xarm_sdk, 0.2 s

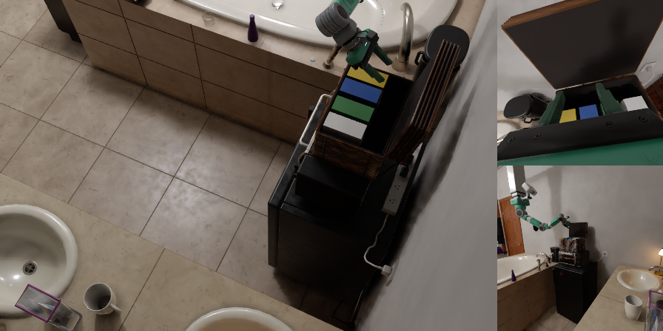R 595 336 529, 1 79 -61, 100 -1 0, 59. Base. Camera 1622 421 1845, -39 -22 -89, -42 91 -3
arm.set_servo_cartesian([595.2, 336.3, 529.3, -179.8, -52.4, 89.2])
arm.set_gripper_position(453)
base.move(0.0, 0.0, 0.0)

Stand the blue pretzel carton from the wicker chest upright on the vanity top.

arm.set_servo_cartesian([594.8, 297.0, 492.1, -180.0, -53.9, 89.9])
